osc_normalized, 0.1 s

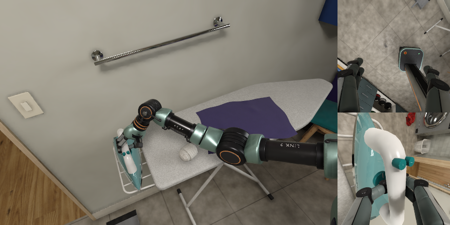R 801 -207 968, 51 39 -77, 52 56 64, 0, tips 0 -4 142, 12 2 143, -12 2 143. L 315 326 1082, 0 0 -100, 0 -100 0, 126, tips 0 75 145, 12 -74 147, -12 -74 147. Camera 352 158 1635, 36 -64 -68, -92 -39 -11

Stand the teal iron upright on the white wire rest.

[-0.008, -0.005, 0.011, 0.000, 0.000, 0.000, 1.00, 0.000, -0.014, 0.004, 0.000, 0.008, 0.001, 0.000, 0.008, 0.001, 0.000, 0.000, 0.000, 0.000, 0.000, 0.000, -1.00, 0.000, 0.000, 0.000, 0.000, 0.000, 0.000, 0.000, 0.000, 0.000]
